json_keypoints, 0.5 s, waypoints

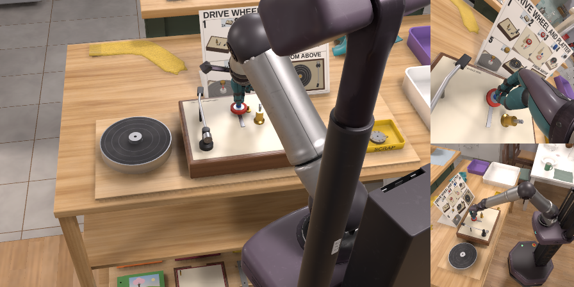R 631 -132 129, 0 0 -100, 81 -58 0, 0, tips 15 40 124, 24 52 126, 6 51 126, -10 40 66, -21 39 60. Base. Camera -392 533 1112, 63 -36 -69, -50 -87 0
{"arm": {"points": [631.7, -131.6, 248.8, 623.2, -125.7, 128.9, 639.5, -137.4, 128.8], "thumb": [15.3, 40.0, 124.5], "index": [23.8, 51.7, 125.8], "middle": [6.1, 50.9, 125.5], "ring": [-9.6, 39.8, 66.1], "little": [-21.5, 39.2, 59.5]}, "base": [0.0, 0.0, 0.000]}

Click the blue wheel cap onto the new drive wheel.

{"arm": {"points": [630.8, -131.4, 238.4, 622.3, -125.5, 118.5, 638.6, -137.2, 118.4], "thumb": [16.3, 54.7, 118.3], "index": [21.6, 44.0, 122.4], "middle": [5.1, 42.3, 121.0], "ring": [-9.6, 39.9, 61.9], "little": [-20.3, 40.2, 55.3]}, "base": [0.1, -0.1, 0.000]}
